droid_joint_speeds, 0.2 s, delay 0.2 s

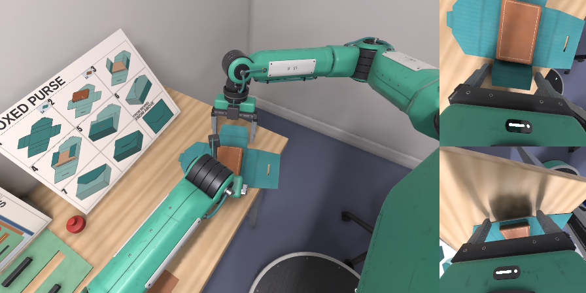R joints 48 56 -52 108 -92 89 -66, 517 -266 24, -12 34 -93, -94 -35 -1, 103. L joints 73 16 -89 112 -116 74 27, 454 -99 27, 12 -33 -94, -94 -35 0, 103. Torso joints 616. Base. Camera 275 134 645, 34 -46 -82, -85 -52 -6

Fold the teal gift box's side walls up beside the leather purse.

[0.00, 0.00, 0.00, 0.00, 0.00, 0.00, 0.00, 0.07, 0.00, 0.00, 0.00, -0.01, 0.01, 0.00, -0.01, 0.06, 0.000, 0.000, 0.000, 0.00]
